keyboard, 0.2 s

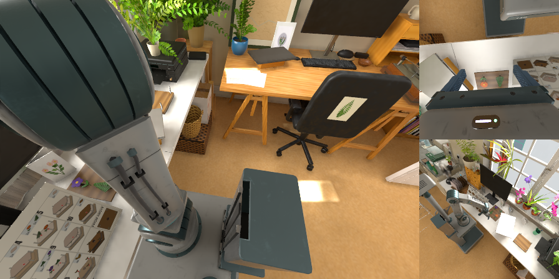R -299 517 313, 0 100 0, -17 0 -99, 110. Base. Head -80 53. Camera 774, 0 80 61, 100 0 0

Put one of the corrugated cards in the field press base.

B 0 0 5.8
